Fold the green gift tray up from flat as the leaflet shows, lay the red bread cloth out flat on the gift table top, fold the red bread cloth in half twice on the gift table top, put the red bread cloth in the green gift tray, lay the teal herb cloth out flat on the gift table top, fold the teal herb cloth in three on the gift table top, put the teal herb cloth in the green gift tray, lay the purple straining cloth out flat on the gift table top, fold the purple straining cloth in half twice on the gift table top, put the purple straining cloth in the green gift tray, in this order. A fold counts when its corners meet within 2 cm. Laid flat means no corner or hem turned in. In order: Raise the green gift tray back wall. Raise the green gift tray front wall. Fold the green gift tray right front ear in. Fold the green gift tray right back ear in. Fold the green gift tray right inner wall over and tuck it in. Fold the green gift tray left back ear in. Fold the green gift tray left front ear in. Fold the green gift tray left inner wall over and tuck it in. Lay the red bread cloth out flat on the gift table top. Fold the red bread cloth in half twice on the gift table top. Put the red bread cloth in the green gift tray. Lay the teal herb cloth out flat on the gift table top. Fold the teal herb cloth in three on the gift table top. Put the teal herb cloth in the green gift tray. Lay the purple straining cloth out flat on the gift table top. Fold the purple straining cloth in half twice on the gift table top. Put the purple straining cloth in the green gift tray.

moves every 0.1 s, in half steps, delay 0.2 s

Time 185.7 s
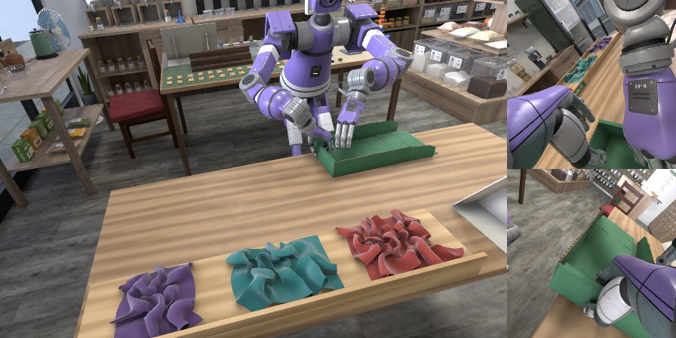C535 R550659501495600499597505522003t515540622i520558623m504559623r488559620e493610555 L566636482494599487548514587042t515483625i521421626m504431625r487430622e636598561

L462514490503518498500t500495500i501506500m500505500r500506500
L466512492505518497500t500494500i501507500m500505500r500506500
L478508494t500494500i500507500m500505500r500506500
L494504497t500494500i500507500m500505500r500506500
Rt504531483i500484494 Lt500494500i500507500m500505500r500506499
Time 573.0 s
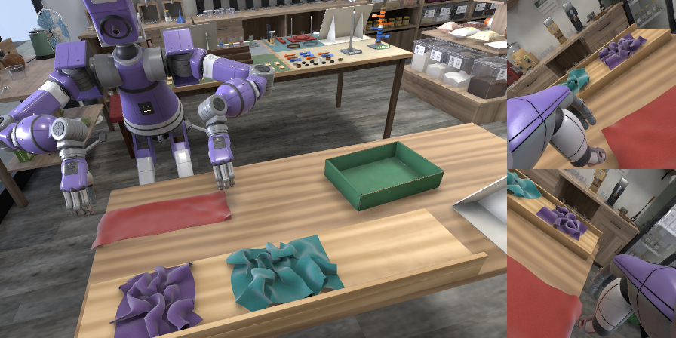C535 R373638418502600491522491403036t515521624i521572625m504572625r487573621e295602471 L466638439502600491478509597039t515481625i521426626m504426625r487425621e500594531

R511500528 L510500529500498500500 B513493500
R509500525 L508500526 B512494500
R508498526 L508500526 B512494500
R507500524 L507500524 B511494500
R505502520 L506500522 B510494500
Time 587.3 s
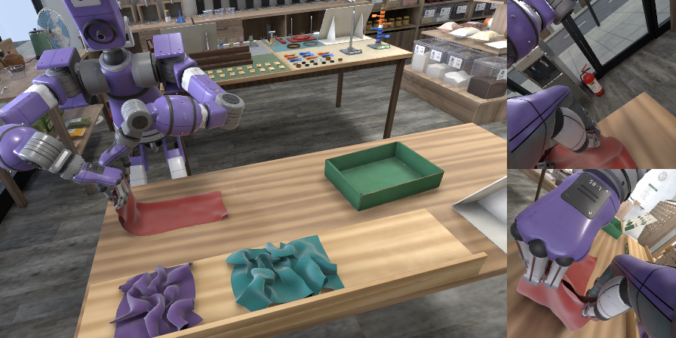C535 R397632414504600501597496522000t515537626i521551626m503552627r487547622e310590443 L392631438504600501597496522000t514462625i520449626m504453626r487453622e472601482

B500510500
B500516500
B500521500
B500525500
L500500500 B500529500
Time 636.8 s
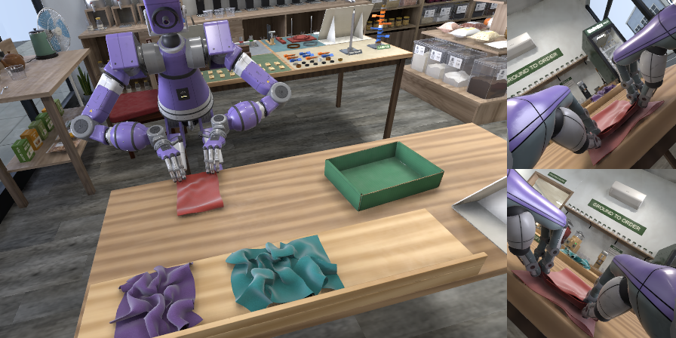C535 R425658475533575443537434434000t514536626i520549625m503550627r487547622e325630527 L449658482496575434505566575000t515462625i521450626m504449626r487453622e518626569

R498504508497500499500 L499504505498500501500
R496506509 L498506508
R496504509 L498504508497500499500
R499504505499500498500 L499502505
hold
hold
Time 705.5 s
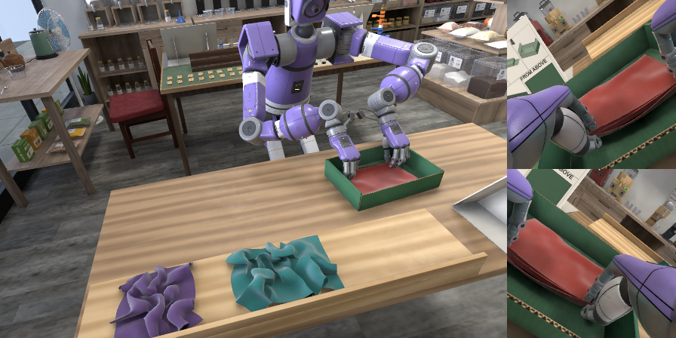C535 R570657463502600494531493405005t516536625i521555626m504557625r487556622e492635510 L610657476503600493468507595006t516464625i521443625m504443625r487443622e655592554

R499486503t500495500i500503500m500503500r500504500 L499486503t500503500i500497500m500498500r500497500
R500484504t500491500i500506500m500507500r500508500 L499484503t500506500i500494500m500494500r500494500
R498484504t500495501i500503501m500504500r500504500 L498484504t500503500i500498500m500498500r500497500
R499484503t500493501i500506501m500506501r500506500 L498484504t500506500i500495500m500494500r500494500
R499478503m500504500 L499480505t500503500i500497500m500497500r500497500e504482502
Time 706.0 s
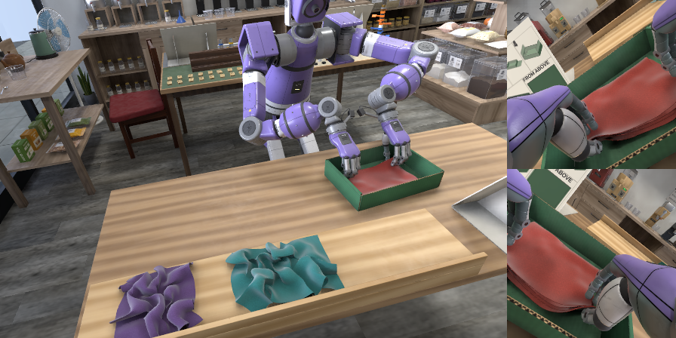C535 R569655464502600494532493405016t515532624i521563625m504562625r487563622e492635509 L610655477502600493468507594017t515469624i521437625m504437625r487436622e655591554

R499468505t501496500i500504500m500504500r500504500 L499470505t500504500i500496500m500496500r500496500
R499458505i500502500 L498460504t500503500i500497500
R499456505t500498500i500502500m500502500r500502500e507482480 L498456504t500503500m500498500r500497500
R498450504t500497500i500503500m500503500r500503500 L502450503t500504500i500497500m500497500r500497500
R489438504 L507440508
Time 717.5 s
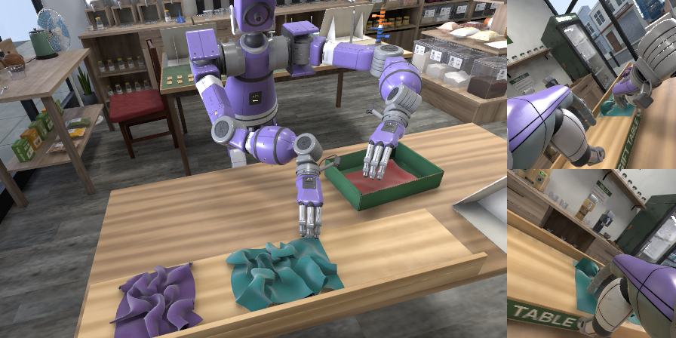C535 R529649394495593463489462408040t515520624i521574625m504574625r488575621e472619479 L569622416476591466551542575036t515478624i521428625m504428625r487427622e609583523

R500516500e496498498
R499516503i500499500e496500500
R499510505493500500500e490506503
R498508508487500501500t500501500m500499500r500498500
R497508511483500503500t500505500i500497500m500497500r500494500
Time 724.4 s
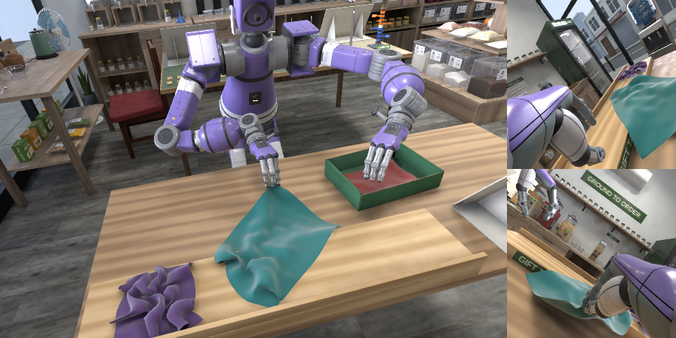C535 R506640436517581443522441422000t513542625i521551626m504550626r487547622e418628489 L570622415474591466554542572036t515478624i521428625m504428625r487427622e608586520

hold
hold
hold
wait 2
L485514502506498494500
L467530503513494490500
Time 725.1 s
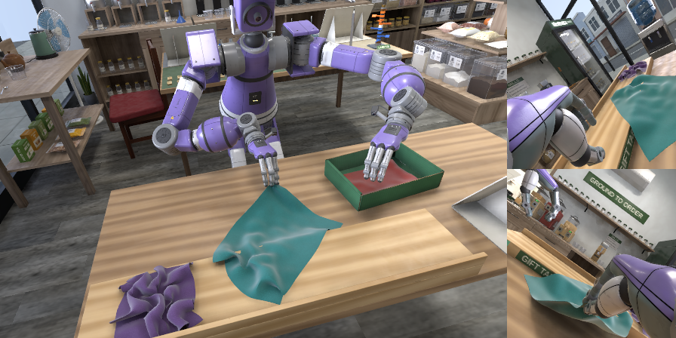C535 R506640437517581444523441422000t513542625i521551626m504550626r487547622e417628489 L570622415474591466554542572036t515478624i521428625m504428625r487427622e608586520

L458538503516492491500
L461538504516494491500
L462538506515494489500e482470473
L461538504516492488500
L461538504516492488500
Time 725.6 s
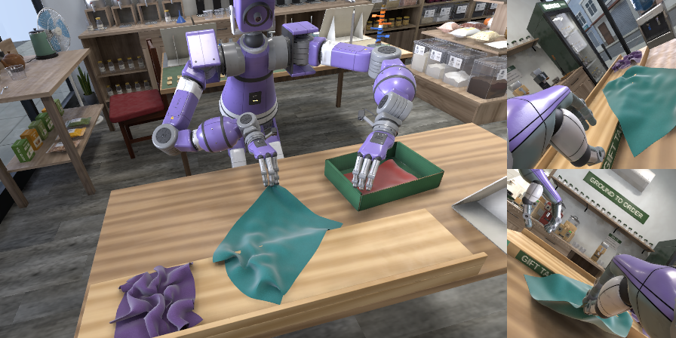C535 R506640437516581444523441422000t513542625i521551626m504550626r487547622e417628489 L563630416482595475553531579036t515478624i521428625m504428625r487427622e605582517

L459540505516492488500
L461538504515492489500
L464538502516494491500
L472544500517494490500
L484552496519494489500e458504462
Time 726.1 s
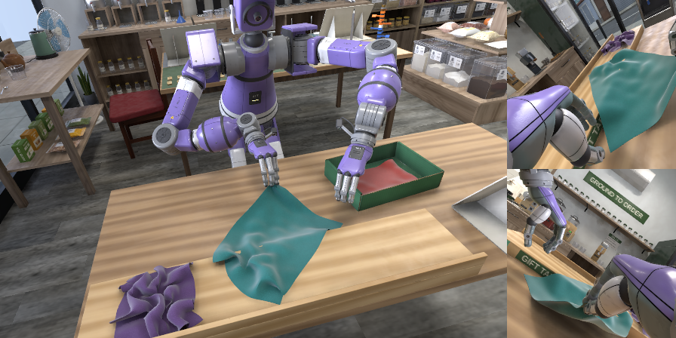C535 R506640437516581444523441422000t513542625i521551626m504550626r487547622e417627490 L552641418493599488550514586036t515478624i521428625m504428625r487427622e598575508

L487556494521496488500
L489556493519496489500
L493546495512496493500
L499530498
L501522502
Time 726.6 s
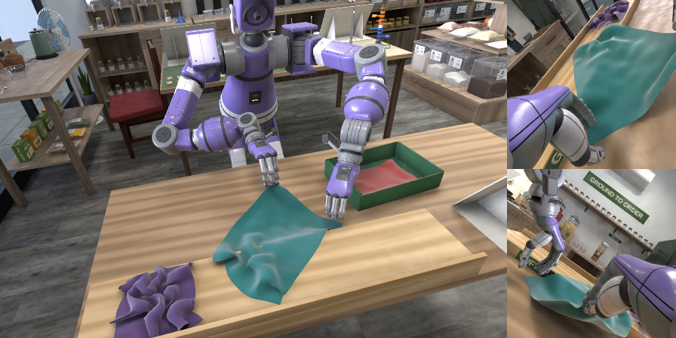C535 R506640437516581444523441422000t513542625i521551626m504550626r487547622e417627490 L548654418502600506546493589036t515478624i521428625m504428625r487427622e587578499

L501520502
L500514500
hold
hold
R484512500500490500500 L490506519502494499500i500498501
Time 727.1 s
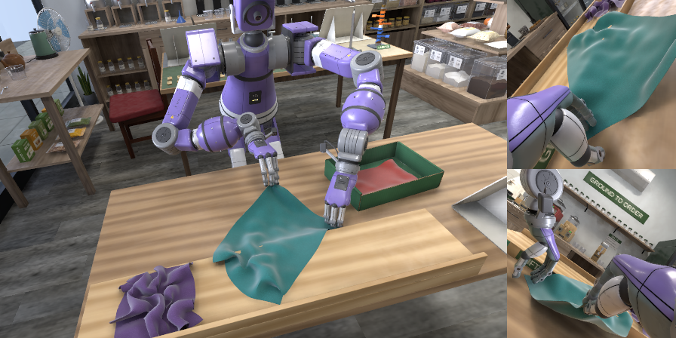C535 R506640437516581444523441422000t513542625i521551626m504550626r487547622e417627490 L547660418503600507545492589035t515478624i521429625m504428625r487427622e585581498

R466522505500482500500 L480506537502486499500m500498501e506462503
R457524509500478500500 L472508548502482499500e510464506
R458524508499478498500 L471508551502480499500m500499500e512480509
R460524507500478500500 L475508549503480501500i501499500e512488509
R459524505500478500500 L474508547503482501500
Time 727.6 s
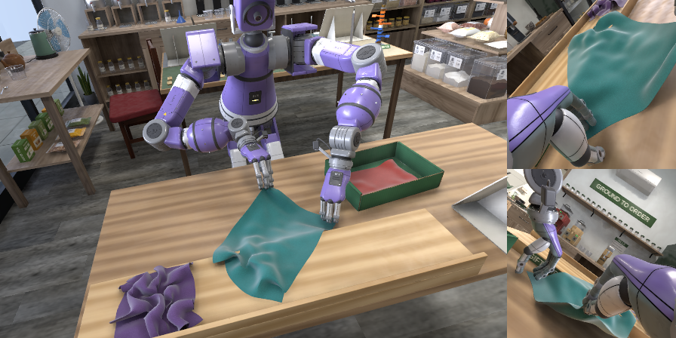C535 R501644438522581446532441425000t513542625i521550626m504550626r487547622e407624493 L544660423503600507538493592036t515478624i521428626m504428626r487427622e587575498

R457526506502478499500 L470508549504480500500
R458518503502478499500 L468506548503478498500
R460516502500478500500 L467506544502478499500m500501500
R458516503500478500500 L467508544503478501500i500501500
R458516503500478500500 L467506544503478501500e492506493
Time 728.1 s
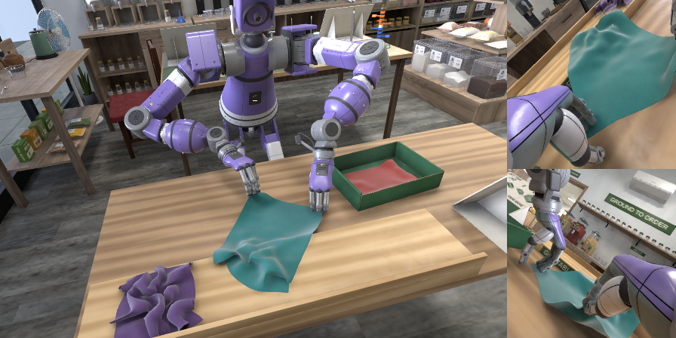C535 R490650440533581451546441433000t513542625i521550625m504550626r487547622e391614501 L537660435502600508520492598036t515478624i521427625m504427625r487427622e589574500

R460514502502478499500 L467506544502478499500e488504491
R464512502502480499500 L472506539502480499500e488506491
R470508501500484500500 L475506533503482501500
R475508500499484498500 L474506531503482501500
R475508500500484500500 L474506531502482499500
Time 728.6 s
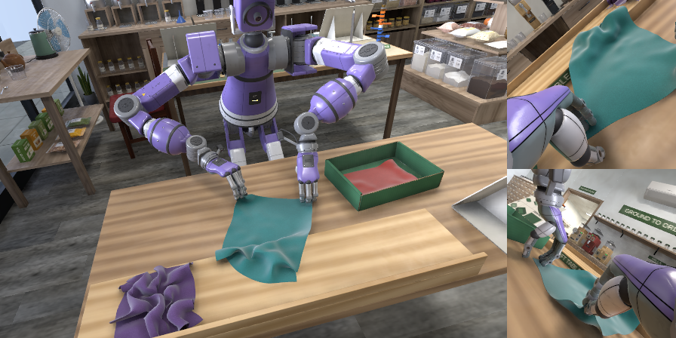C535 R480653441542581459558441443000t512542625i521549625m504551626r487547622e383606508 L528660445500600507500493600036t515478624i521427625m504428625r487427622e588575499

R473510501500484500500 L474506531503480498500
R475508500500486500500 L476506527504482500500
R482508501 L483506519503490501500
R493502500
R500500500
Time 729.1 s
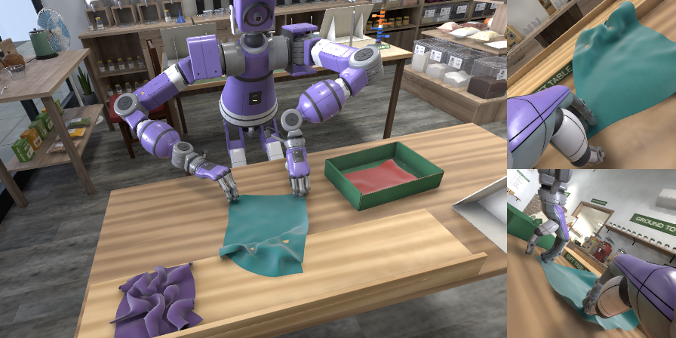C535 R473656442547581465566441453000t512542625i521549625m504551626r487547622e381607515 L522660452498600508483492598036t515478624i521428625m504428625r487427622e584578496

Lm500499500
hold
hold
R495500499500508500500
R490502499500514500500
R487502498500518500500 Li501501501m500500501
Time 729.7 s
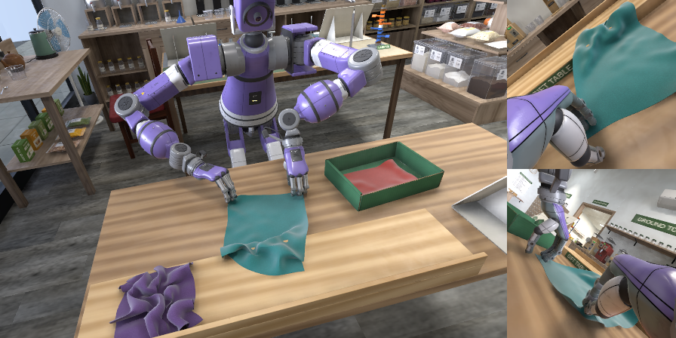C535 R472656442548581465566441453000t512542625i520549625m504551626r487547622e381608516 L521660453498600507481493598036t515478624i521427625m504428625r487427622e583578496

R486502496500518500500e496486500
Re496488498
hold
Li499500500
Lm500499500
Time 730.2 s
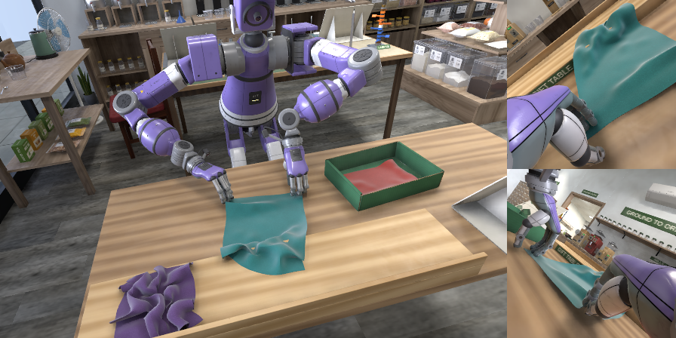C535 R469656442543581460559441445000t512542625i521549625m504551626r487547622e379605517 L521660453498600507481493598035t515478624i522428626m504428626r487427622e583578496

Li499499499 B499500500
B491499500
Lm500499500 B477497500
B463494500
B451492500
B444491501
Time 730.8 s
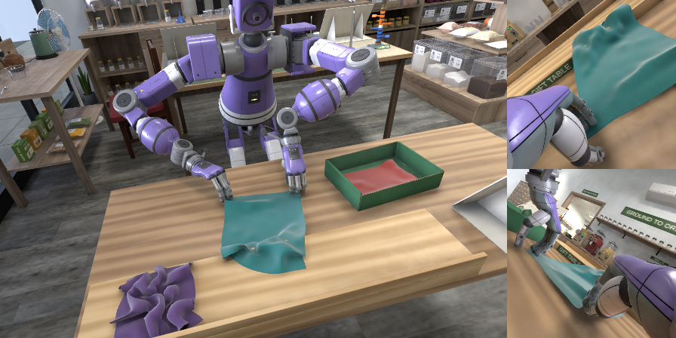C535 R468657444543581460559441445000t512542625i521549625m504551626r487547622e378606520 L520660456498600507482492598036t515478624i521427625m504428625r487427622e582578500

B441491501
B444491500
Li499501501 B450492500
B460494500
B473496500
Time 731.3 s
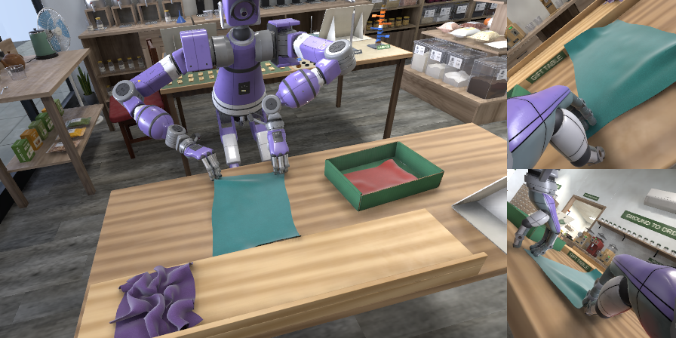C535 R456656475543581460559441445000t512542625i521549625m504551626r487547622e367606547 L508660487498600507482492598036t515478624i521427625m504427625r487427622e571578527

B489498500
Lm500501500
hold
Li500499500
Li500496500
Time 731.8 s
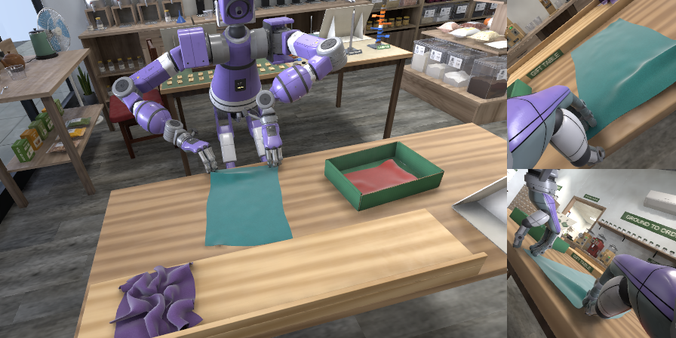C535 R452656484543581460559441445000t512542625i521549625m504551626r487547622e362606559 L504660496498600507482492598035t515478624i520430626m504428625r487427622e566578539

Lm500498500
Li500496500
hold
Li500496501m500498501
Li500496501
L500500500500500500500i501496501
R495502499499502498500 L494502501i501496501
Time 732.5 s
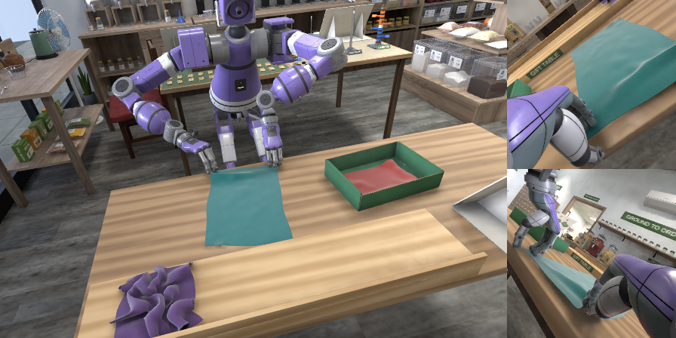C535 R452656484543581460559441445000t512542625i521549625m504551626r487547622e362606559 L504660496498600508482492598035t515478624i521429625m504428625r487427622e566578538

R488502500498502497500 L487502501
R485504502498502497500 L481502504502498499500i500498500
R482504501496504498500 L481504504m499500500
R484504500496504498500 L481504504503498501500
R483504498495504496500 L480504505503498501500
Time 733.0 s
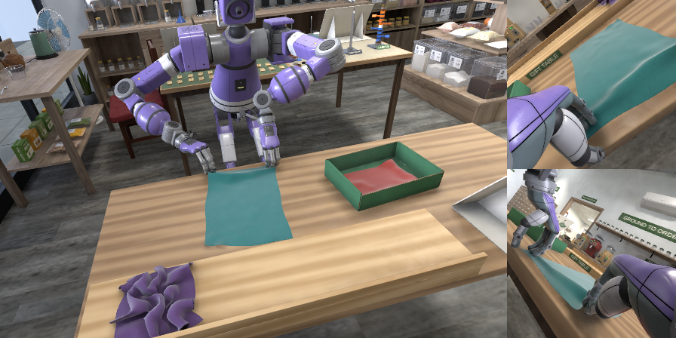C535 R451657484544580458558439445000t512542625i521549625m504551626r487547622e362608563 L502660496498600507481493598037t515478624i521426626m504426626r487427622e564579537

R483504498497504495500 L481504504i500500501m500501500
R482506501498504497500 L482504505502498499500i500501500
R482504501496504498500 L482506505
R481504499496504498500 L481506506
R483504498498504497500 L481506506503498501500
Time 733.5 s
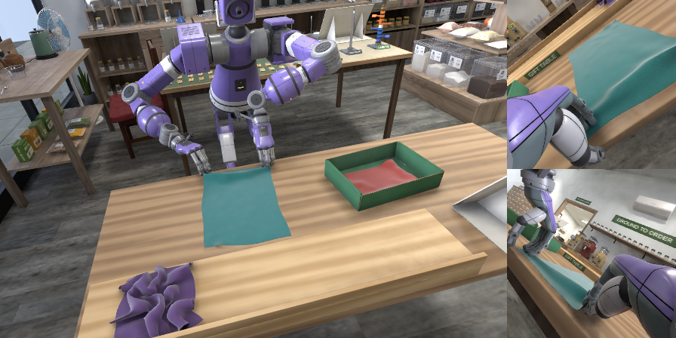C535 R445658484545577454553436445000t512542625i521549625m504551626r487547622e364616572 L497660497498600508479492597036t515478624i521426626m504428625r487427622e560580535

R483504498498504497500 L481506504e482500492
R488502500 Li500500501
L497506502m501499500
hold
L499506503502500499500
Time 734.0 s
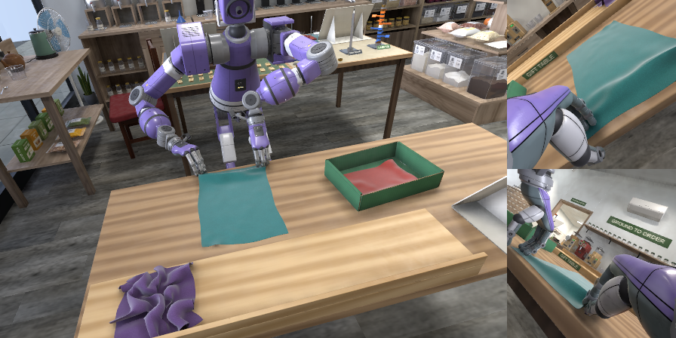C535 R442658484546575451550433445000t513542625i521549625m504551626r487547622e367623580 L493660497498600508478492597035t515478624i521428625m504428625r487427622e556580533

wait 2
Li501500500
Rt504519493
R499498498t504513495i500494497m500497497r500503500 L500506504
R497494499t503505498i500499499m500499499r500505500 L500506507i500499500
R496494500t503494499i500511501m500507499r501507499 L500508509
R495494503t503500499i500505500m500501499r500504500 L499506510500500500500t500501500m499500500
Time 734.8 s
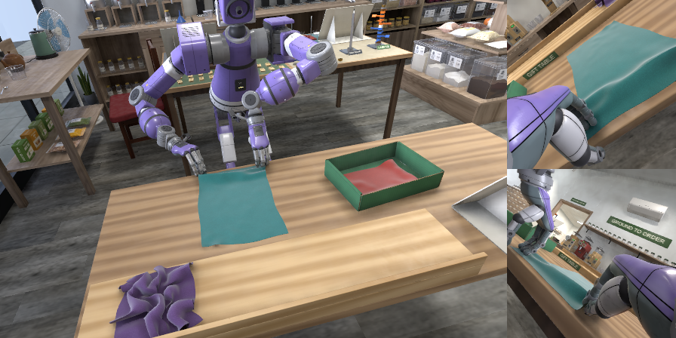C535 R442658484545575451550433445000t512542625i521549625m504551626r487547622e367622580 L493660498498600508478492597036t515478624i521428626m505427625r487427622e556580533

R492496507500502500500t504495499i500513500m500506499r500508500 L499498510489500497500
R491496512500506500500t501498500i500504499m500502500r499504500 L499488510478500494500i499500500r500499500
R490494515499506498500t500492500i500507500m500507500r500509500 L496480509471500494500
R488494516500506500500t499496500i500501500m500504500r500504500 L496480509471500494500t500501500i500499500m500499500
R487496514500506500500t500491500i500507500m500508500r500509500 L495486507470500492500
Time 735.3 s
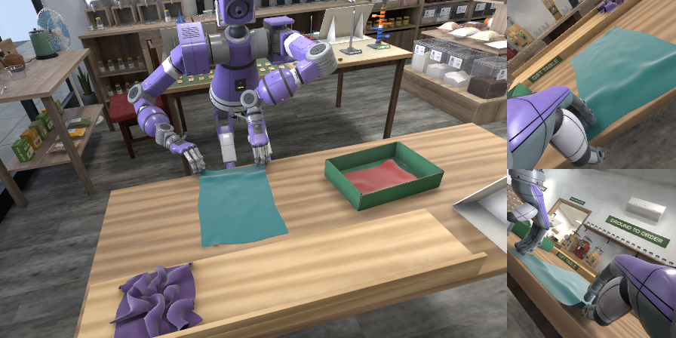C535 R440657485545575451550433444005t515538624i521558625m504556625r488556622e366620581 L492659499500600502478498597037t515479624i521427626m504427625r487427622e556580533

R489496513500508500500t500488500i500511500m500512500r500511500 L496490505470500492500e484530496
R495492519501516502500t500488500i500512500m500512500r500511500 L493494504470500492500
R499486523502524503500r500508500e465434479 L495494503471500494500t500501500m500499500r500499500
R502486524504528502500t500496500e468432468 L495494503468500493500e477532497
R501490522504526502500r500502500e481454474 L495496503471500494500e484542500
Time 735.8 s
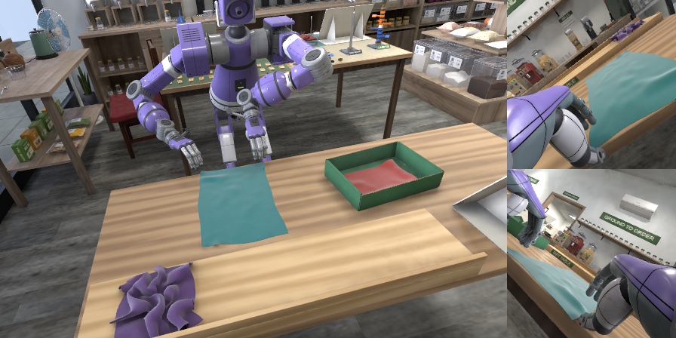C535 R437655489540575447544433440032t515523624i521571625m504571625r487571621e363616586 L491655500507596472479529593039t515480624i521426626m504426625r487426622e551585532

R499494514503516501500e492478486 L496500505e489530501
L498500501495500499500
hold
hold
hold
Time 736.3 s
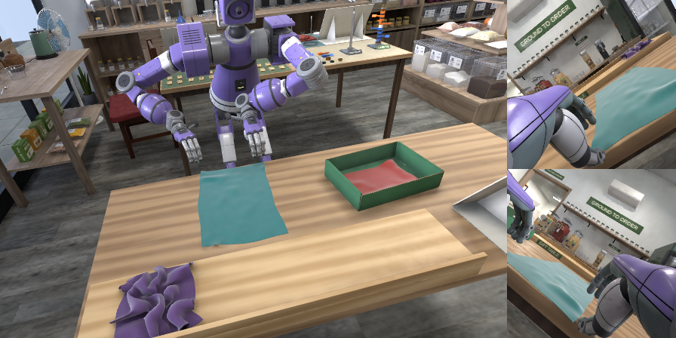C535 R437652493529576442534435432040t515519624i521574625m504574625r487575621e358606581 L490653500510588454481547586040t515481624i521426626m504425625r487425622e548591531

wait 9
L501500502
R503500501 L503500501 B500499500
R507500500 L505500501 B500497500
R510500501 L508500502 B500496500
R510500501 L512500500 B500494500
R515500503 L515500503 B499492500
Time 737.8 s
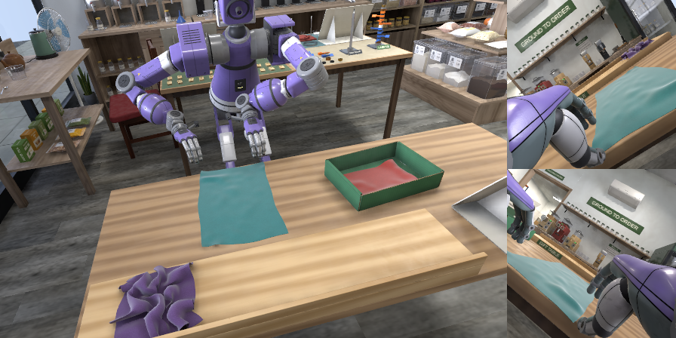C535 R437652493529576443534436432040t515519624i521574625m504574625r487575621e358606580 L491653500510588454481547586040t515481624i521426626m504425625r487425622e548591532

R517500502 L518500503 B499491500
R520500502 L520500502 B499489500
R525500504 L524500502 B499488500
R525500504 L525500504 B499487500
R528500505 L528500505e523488508 B499486500
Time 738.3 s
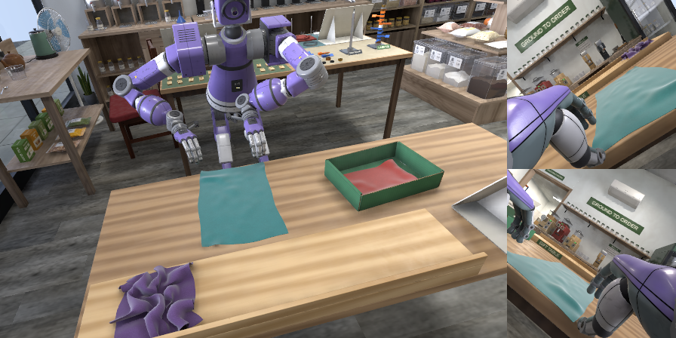C535 R437652493529576442534435432040t515519624i521574625m504574625r487575621e355609578 L491653500510588454481547586040t515481624i521426626m504425625r487425622e548591532

R530500504 L530500504e523486508 B499485500
R532500504 L530500504e527488510 B499484500
R531500505 L532500504e528492512 B498484500
R532500504 L532500504e529490514 B498484500
R533500506 L533500506e530490515 B499483500
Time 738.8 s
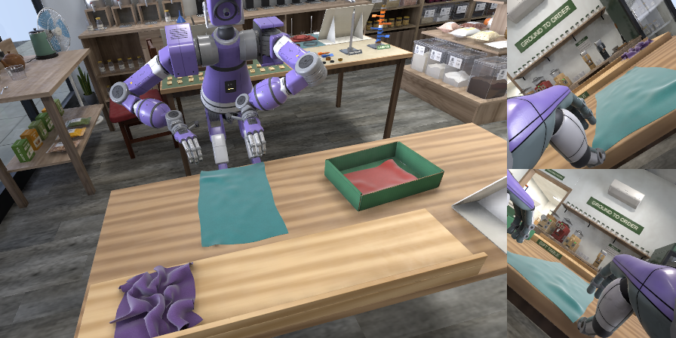C535 R437652493529576443534435432040t515519624i521574625m504574625r487575621e350615574 L491653500510588454481547586040t515481624i521426626m504425625r487425622e547588534

R532500504 L532500504e527490515 B499484500
R532502503 L532502503e527492515 B499484500
R531500505 L532500504e528490516 B499484500
R529498506 L531498505e525490516 B499485500
R527500503 L528500505e522492515 B498486500
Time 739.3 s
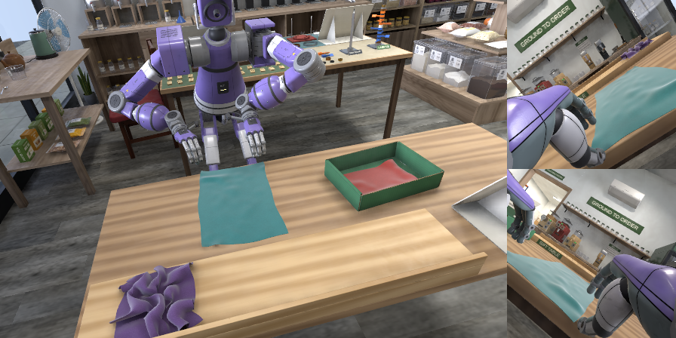C535 R437653493529576443534436432040t515519624i521574625m504574625r487575621e347623571 L491654500510588454481547586040t515481624i521426626m504425625r487425622e545586536

R527500503 L527500503e522492515 B498487500
R525498504 L523500503e520492514 B499488500
R521500504 L521502504e517494513 B500489500
R519500501 L520500502 B500490500
R514502501 L514500501 B499492500
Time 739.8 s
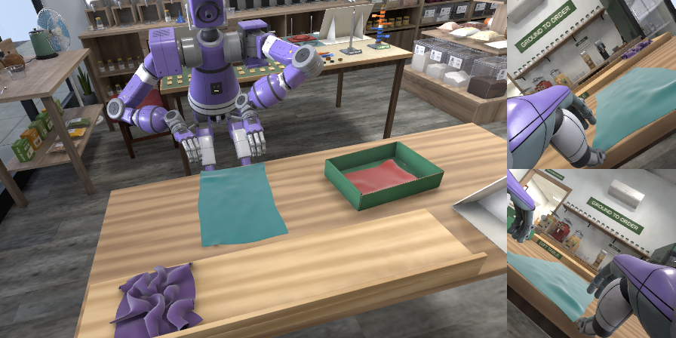C535 R437652494529576443534435432040t515519624i521574625m504574625r487575621e345630568 L490653500510588454481547586040t515481624i521426626m504425625r487425622e544583539

R513500502 L513500502 B499494500
R509498504 L511500503 B499496500
R507500500 B500497500
hold
hold
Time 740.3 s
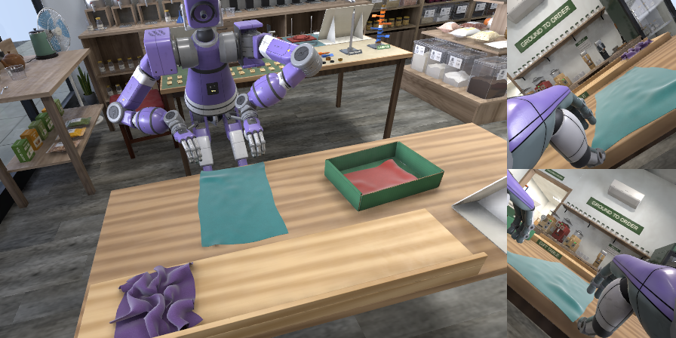C535 R437652493529576442534435432040t515519624i521574625m504574625r487575621e344633567 L490653500510588454481547586040t515481624i521426626m504425625r487425622e544582541

hold
hold
R509510495500510500500i500501500m500501500 L502510499495500499500t500501500i500499500m500499500r500499500
R517522490497518499500t500499500r500501500 L506520499487500498500t500502500i500498500m500498500r500498500e500538504
R522526490496522500500 L509524500485500497500e502548508
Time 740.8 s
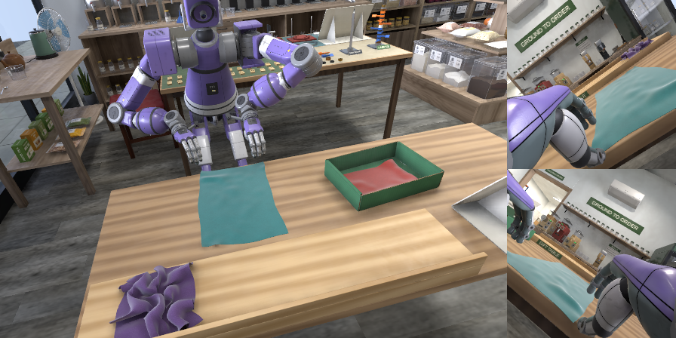C535 R437652493529576443534435432040t515519624i521574625m504574625r487575621e344633567 L490653500510588454481547586040t515481624i521426626m504425625r487425622e544582541

R523526492497522499500 L509522500485500497500t500502500i500498500m500498500r500498500e500544509
R522526490497522499500 L506522499484500496500e499542510
R519526489497520499500 L506524499486500496500e497542511
R511522496497512499500 L504522500492500498500e500534512
R504518500 L503518501e502526512
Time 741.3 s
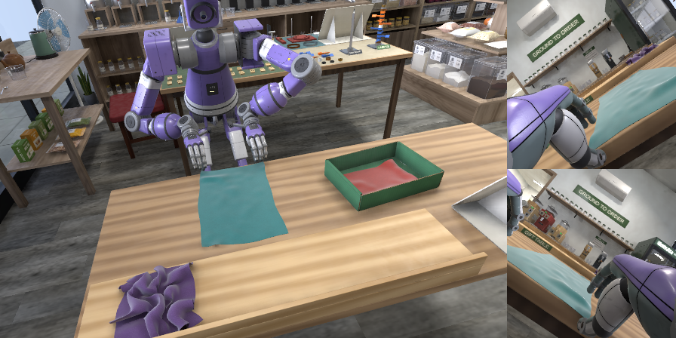C535 R442659490518575436520434428041t515519624i521575625m504575625r487576621e360646572 L492659499513581443482559579045t515483624i521423626m504423625r487423622e544593543

R500516500 L500514500498500501500e504520511
R500516500 L498516501e503520510
R500514500 L500516500e504520511
R501514502 L500514500m500501500r501501500e504518511
R500510504 L499510505497500499500e502520512
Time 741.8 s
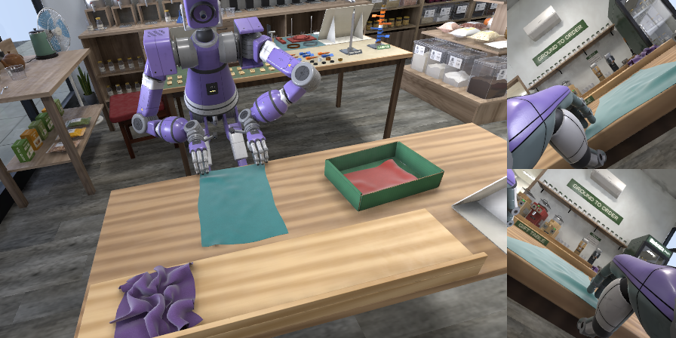C535 R443664489515574434516433428041t515519624i521575625m504575625r487576621e365648575 L493664499514579440482562577045t515483624i521423626m504423625r487422622e544600546

R498504508t500501500r500498500 L497504511495500499500t500499500i500501500m501500500r500502500e502522512
R498502508498500501500t500500501r500499500 L496502514495500499500m501502500r500501500e501522513
R498502508497500499500m500500501 L496502514493500500500i500503500r500501500e501522513
R498502508497500499500t500504500i500497500m500499500r500496500 L496502514492500498500t501495500r500505500e501522513
R496500509t500501500i500498500r500501500 L496502514492500498500t500498500m500502500r500501500e502522515
